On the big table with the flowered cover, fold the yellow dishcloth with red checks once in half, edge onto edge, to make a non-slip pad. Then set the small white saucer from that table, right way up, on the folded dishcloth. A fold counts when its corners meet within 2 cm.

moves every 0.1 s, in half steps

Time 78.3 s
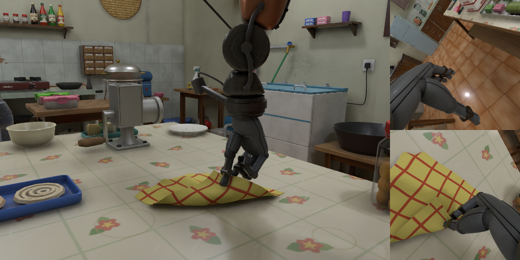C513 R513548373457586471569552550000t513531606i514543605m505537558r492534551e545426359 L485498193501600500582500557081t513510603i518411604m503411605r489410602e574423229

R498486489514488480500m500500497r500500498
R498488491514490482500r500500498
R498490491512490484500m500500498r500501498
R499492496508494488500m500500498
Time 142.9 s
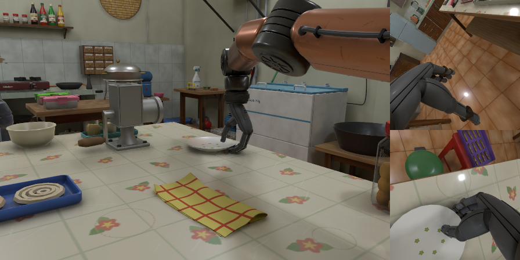C513 R522553456451582529571557459022t513522604i518556605m503555605r489557602e537491377 L485521193500600500582500557081t513510603i518411604m503411605r489410602e574445229

hold
Rm500502501
Ri500501501m500503501
Rt500505500i500497501m500497501r500495500
Ri500496500m500496500
R499506501t500505500i500495500m500495500r500494500
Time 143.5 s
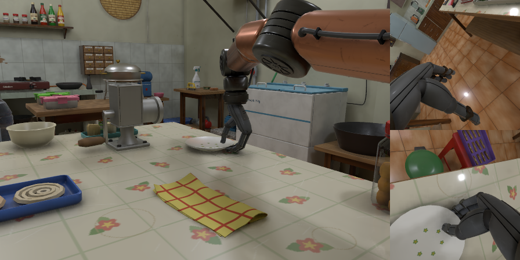C513 R521553456451582529571557459016t513525604i518553605m503553605r489554602e537492377 L485521193500600500582500557081t513510603i518411604m503411605r489410602e574445229

R500506500t500504500i500495500m500495500r500494500
R501504499t500504500i500495500m500496500r500494500
R501504499t500504500i500495500m500496500r500494500
R503504497t500504500i500495500m500496500r500494500
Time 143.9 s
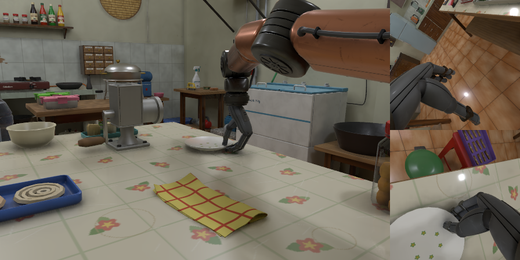C513 R522554456451582529571557459004t513529605i518547605m503546605r489547603e536491377 L485521193501600500582500557081t513510603i518411604m503411605r489410602e574445229

Rt500501500i500495500m500501501r500494499
R501502499t500507498i500497499m500500499r500498499
R501502499t502521492i499491496m500497498r501496498
R503502500t504532483i499485492m500494497r501495498
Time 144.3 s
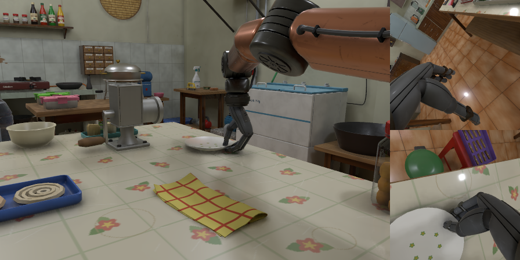C513 R522554455450582529571558459001t513531605i517544605m503544604r489545603e536491376 L485521193501600500582500557081t513510603i518411604m503411605r489410602e574445229

R503502500t505534481i499484491m500493497
R503500500i500483491m501492496r501494497
R501492499503500506500t505531483i501482491m501491496r501493497
R503484497506500513500t505530483m501491495
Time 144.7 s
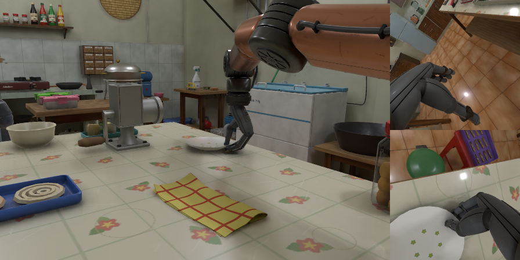C513 R522553455449580530570559460000t513534604i516544605m504544604r489545603e535489376 L485521193501600500582500557081t513510603i518411604m503411605r489410602e574445229

R503472497510500520500
R503462497514500525500e489448475
R504452499520502531500
R503444497522502537500
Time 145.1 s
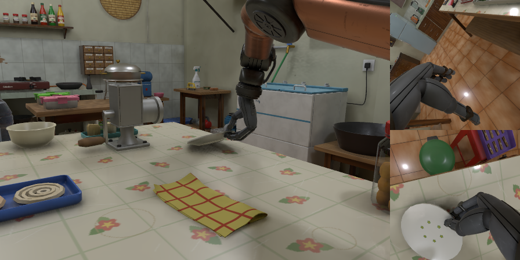C513 R522546455435566538557575467000t514534604i518543605m503542603r489540601e533478371 L485521193501600500582500557081t513510603i518411604m503411605r489410602e574445229

R503440495522500539500m501495498r501499500
R502444487521496538500
R499454466514484528500
R496466442508470515500
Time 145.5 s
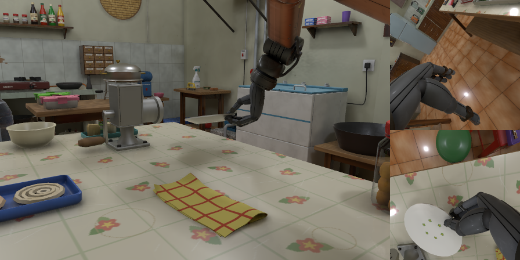C513 R522532450417540540536592482000t514533604i518543605m504542603r490541601e537463366 L485521193501600500582500557081t513510603i518411604m503411605r489410602e574445229

R492480419503458506500
R488490406500452500500
R489494400499450499500e503460468
R489496400500450497500
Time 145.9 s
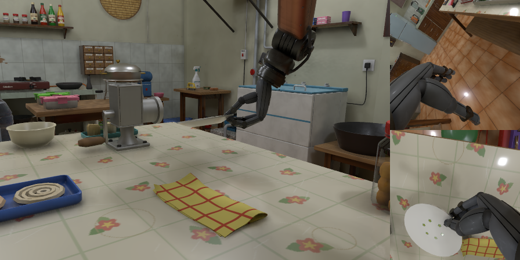C513 R520531429409540509539592496000t514533604i518543605m504542603r490541601e540453359 L485521193501600500582500557081t513510603i518411604m503411605r489410602e574445229

R489500400500448497500
R488502400500448497500
R487504402500450497500
R487506402500450497500t502531482
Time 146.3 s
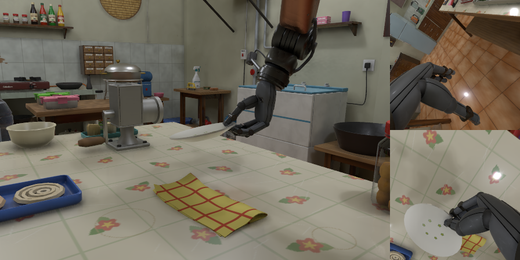C513 R517532406413542475540591512000t514533604i518543605m504542603r490541601e542445352 L485521193501600500582500557081t513510603i518411604m503411605r489410602e574445229

R486508400499450499500
R487510404499452499500
R488510417500458497500
R491508436501468499500
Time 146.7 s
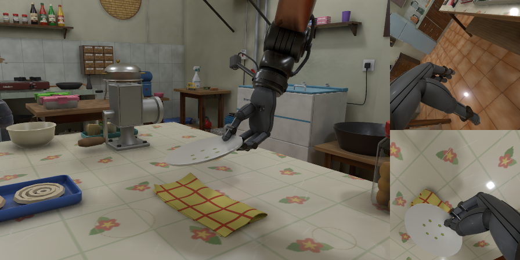C513 R515534388425544450536590524000t514533604i518543605m504542603r490541601e545439347 L485521193501600500582500557081t513510603i518411604m503411605r489410602e574445229

R495502464500482500500
R499500490
hold
hold
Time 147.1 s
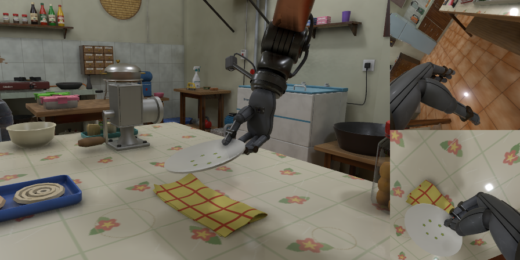C513 R514535383429544445535590527000t514533604i518543605m504542603r490541601e546438346 L485521193501600500582500557081t513510603i518411604m503411605r489410602e574445229

R499514499501500499500
R497534497503500495500
R496550496506500492500
R497554497508502491500
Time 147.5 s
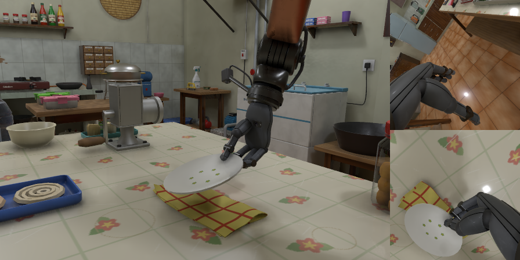C513 R514543382431549446539587530000t514533604i518543605m504542603r490541601e542441347 L485521193501600500582500557081t513510603i518411604m503411605r489410602e574445229

R499546499511502488500
R501534501512500484500
R504526502515500481500
R504524502515500481500
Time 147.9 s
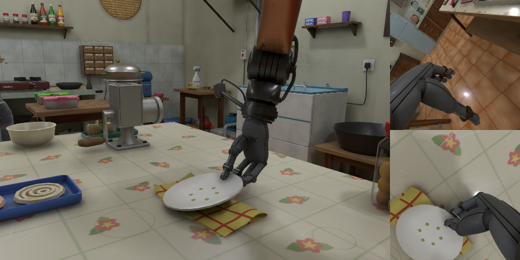C513 R514551383438562452549579538000t514534604i518543605m504542604r490541602e537444345 L485521193501600500582500557081t513510603i518411604m503411605r489410602e574445229

R503520500512500484500
R500516500509500486500
R500508500506500492500
R500502500
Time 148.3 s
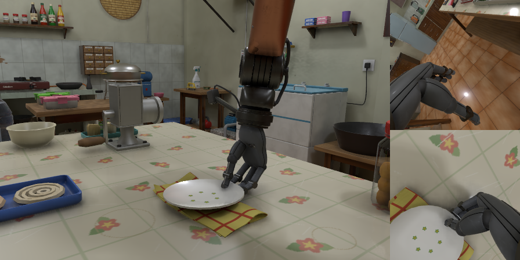C513 R514554383443569456555572542000t514534603i518544605m504544605r490544603e534445343 L485521193501600500582500557081t513510603i518411604m503411605r489410602e574445229

Rt502529483i498482490m500492495r500495497
hold
Rt501523489i498486493m500494497r500496498
R499498499t500508497i500495498m500498499r501499500
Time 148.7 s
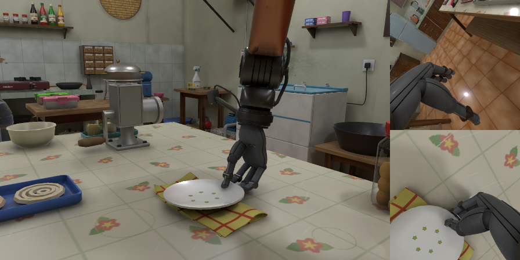C513 R514554383443569456555572542000t514534604i520544605m505544604r489544603e534445343 L485521193501600500582500557081t513510603i518411604m503411605r489410602e574445229

R499496499t500499500i499501500m500501500r501501500
R499496499t500497500i499503500m500503500r501503500
R499496499t500496500i499505500m500505500r500505500
R499494499t499489500i500512500m500512500r500513499
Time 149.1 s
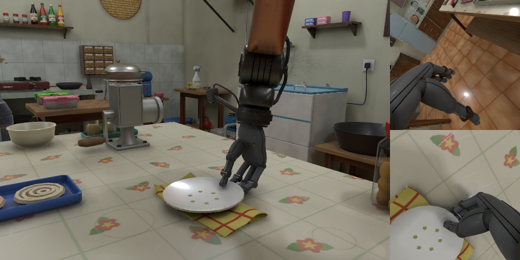C513 R514553383443569456555572542004t514531604i519547605m505547605r490547603e534444342 L485521193501600500582500557081t513510603i518411604m503411605r489410602e574445229

R500494500i499511500m499510500
R507496505t499494500i499507500m499509500r500507499
R512496511m499507501r500502500
R520496517m499507502
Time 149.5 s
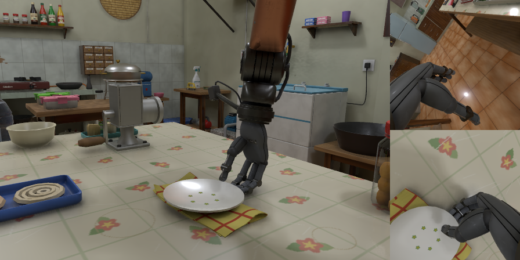C513 R515552383443569456555572542021t513522604i518557605m504555604r490557602e535444342 L485521193501600500582500557081t513510603i518411604m503411605r489410602e574445229

R526492520m499506502
R530470521m499505502
R533448524500500503500m500501501
R534434526498500504500m500498500
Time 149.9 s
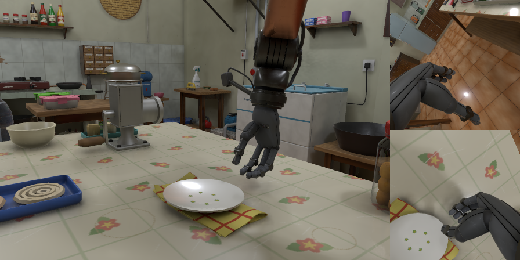C513 R521546388442569456554572542024t513522604i517557605m503560606r490557602e540441343 L485521193501600500582500557081t513510603i518411604m503411605r489410602e574445229

R532432527497500503500m501497499
R527442521
R522454515499500501500
R511474509m500499500
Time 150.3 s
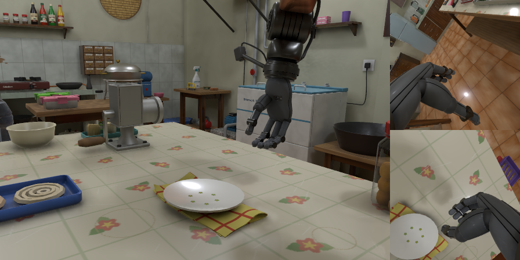C513 R528533393441567455553574541023t513522604i517557605m504557605r490557602e548435343 L485521193501600500582500557081t513510603i518411604m503411605r489410602e574445229

hold
hold
hold
R487498498506490495500
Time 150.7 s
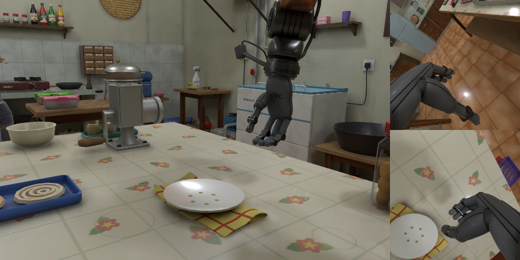C513 R527533393442568455553574542023t513522604i517557605m504557605r490557602e549435343 L485521193501600500582500557081t513510603i518411604m503411605r489410602e574445229

R470496497512480487500
R455496495518472481500
R446498494523468477500
R444498494527466476500
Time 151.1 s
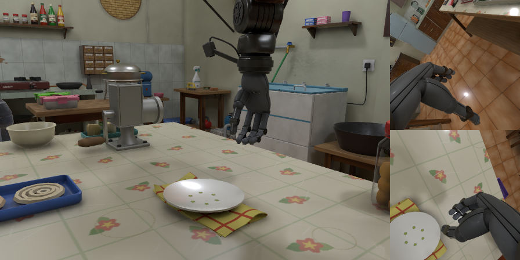C513 R518532392463581455552558563023t513522604i517557605m504557605r490557602e546435339 L485521193500600500582500557081t513510603i518411604m503411605r489410602e574445229

R442500493528466477500
R444504491529466482500e456512456
R444506491531464483500e450516451
R444508491531464486500e452518446
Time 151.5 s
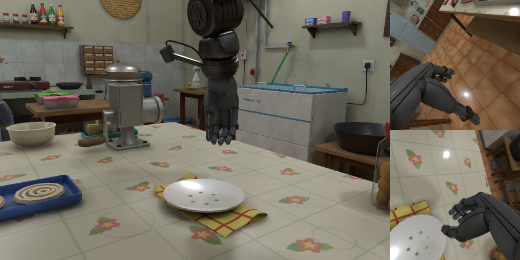C513 R506534391486594468539535585023t513522604i517557605m504557605r490557602e537437330 L485521193501600500582500557081t513510603i518411604m503411605r489410602e574445229

R447512491532466488500e451522445
R447516491533466489500
R447518491535466491500
R447522489534464493500
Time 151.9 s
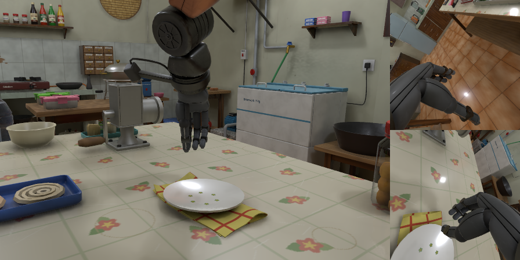C513 R495537390499600491516509598023t513522604i517557605m504557605r490557602e526443317 L485521193500600500582500557081t513510603i518411604m503411605r489410602e574445229

R448524490536464498500
R449526492535466501500
R451526490534468502500
R458524492528472502500
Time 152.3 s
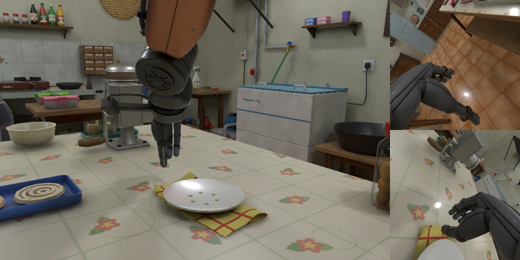C513 R483543388498599516491484598023t513522604i517557605m504557605r490557602e516455301 L485521193501600500582500557081t513510603i518411604m503411605r489410602e574445229

R469520493523478501500
R485510498513488502500
R496502498504496502500
hold
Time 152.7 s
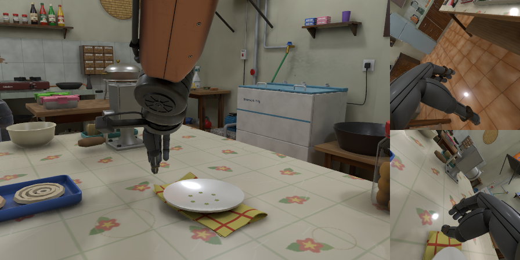C513 R480545388496597524484476596023t513522604i517557605m504557605r490557602e512463294 L485521193501600500582500557081t513510603i518411604m503411605r489410602e574445229

hold
R504512496
R507524493
R509528495
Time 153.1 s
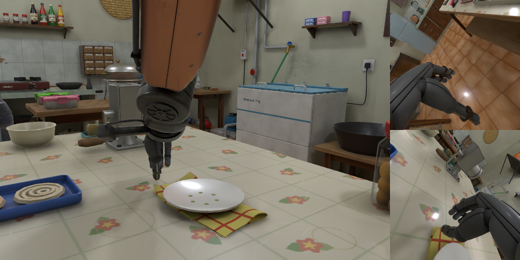C513 R481548387496597524484476596023t513522604i517557605m504557605r490557602e511465294 L485521193501600500582500557081t513510603i518411604m503411605r489410602e574445229

R507524496
R501518499
R493514501
R490512504
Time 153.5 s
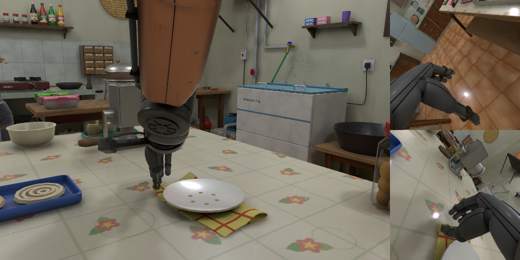C513 R481552387496597524484476596023t513522604i517557605m504557605r490557602e509468293 L485521193501600500582500557081t513510603i518411604m503411605r489410602e574445229

R493512504
R494508505
R494506503
R496506501t501500501
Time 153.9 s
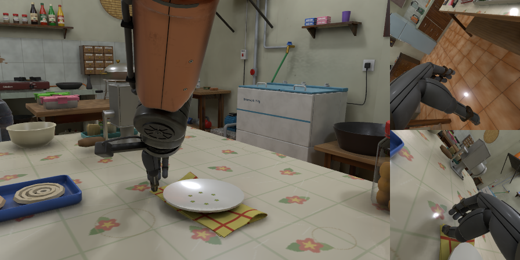C513 R479554387496597524484476596022t511523604i517557605m504557605r490557602e508470294 L485521193500600500582500557081t513510603i518411604m503411605r489410602e574445229

R497504503
Rt502499501
R499506501
Rt502498501
hold
Rt503498501
Rt503497501
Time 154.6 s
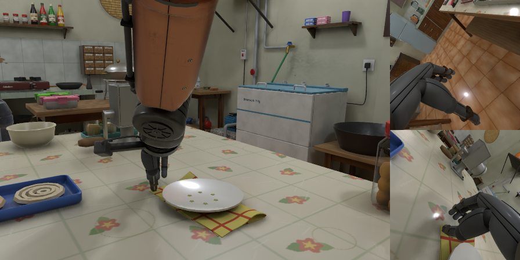C513 R479553388496597524484476596021t512523605i517557605m504557605r490557602e508470295 L485521193500600500582500557081t513510603i518411604m503411605r489410602e574445229

R500506500
Rt504497500
hold
R500500500
R500492500t503496501
R500482500
R501470499t499500500
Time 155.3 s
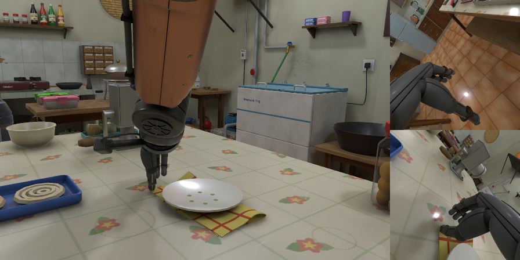C513 R479552388496597524484476596025t515520605i517557605m504557605r490557602e509469295 L485521193501600500582499557081t513510603i518411604m503411605r489410602e574445229

R502458496t498502500
R502448493
R501442486
R501442483
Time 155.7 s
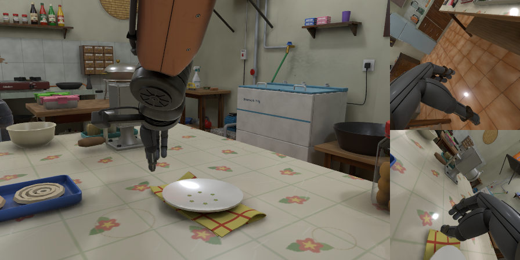C513 R479541386496597524484476596023t513521605i517557605m504557605r490557602e514461293 L485521193501600500582500557081t513510603i518411604m503411605r489410602e574445229

R501450483
R501464486
R500480492
hold
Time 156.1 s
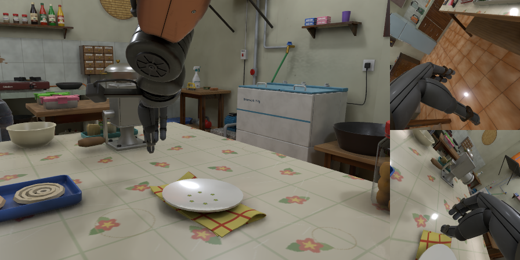C513 R479533383496597524484476596023t513522605i517557605m504557605r490557602e518455290 L485521193501600500582500557081t513510603i518411604m503411605r489410602e574445229

hold
R500500500
hold
hold
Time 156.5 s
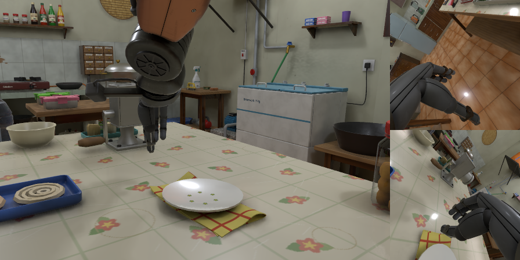C513 R479533383496597524484476596023t513522605i517557605m504557605r490557602e518455290 L485521193501600500582500557081t513510603i518411604m503411605r489410602e574445229

hold
hold
hold
hold
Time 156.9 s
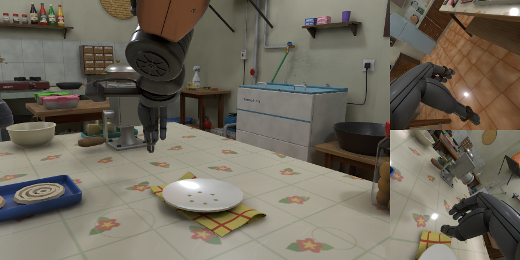C513 R479533383496597524484476596023t513522605i517557605m504557605r490557602e518455290 L485521193501600500582500557081t513510603i518411604m503411605r489410602e574445229

done
